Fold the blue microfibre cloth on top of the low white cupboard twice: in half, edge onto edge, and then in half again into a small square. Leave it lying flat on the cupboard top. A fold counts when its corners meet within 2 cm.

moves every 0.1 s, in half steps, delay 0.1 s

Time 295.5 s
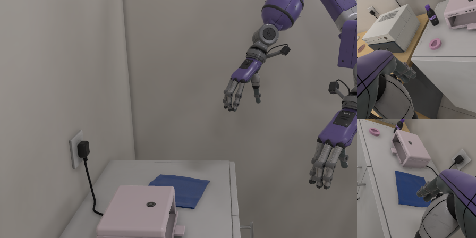C518 R550582544500600500422500437096t515488623i521606624m504606625r487607622e614484588 L579594443500600500578500563096t515512623i521394624m504394625r487393622e659564416

hold
R500506500 L500506500e498516504
R500518500e498516499 L500518500e496546509
R500532500501500498500e499530497 L500534500501500498500e494572515
R500542500e496540498 L500546500e491586516
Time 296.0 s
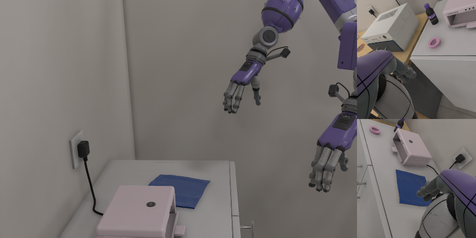C518 R550585544500600500422500437096t515488623i521606624m504606625r487607622e613485588 L579597443500600500578500563096t515512623i521394624m504394625r487393622e658568417

R500550500e492544499 L500554500e495590517
R500550500e492544499 L500550500e496580516
R500544500e496542500 L499542502e495568513
R500538500e500538500 L500538500e494560510
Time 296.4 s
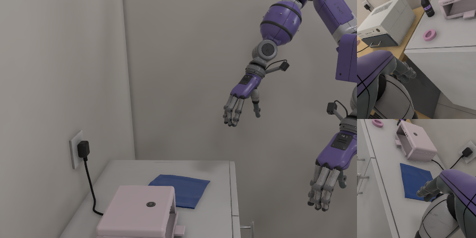C518 R550597544501600500422501437096t515488623i521606624m504606625r487607622e612496588 L579609443501600501578499563096t515512623i521394624m504394625r487393622e657590421

R500538500e500538500 L500538500e496560509
R500542500e498540499 L500542500e495564511
R498540499e500538500 L500540500e495560511
R500540500e498540499 L500540500e495562513
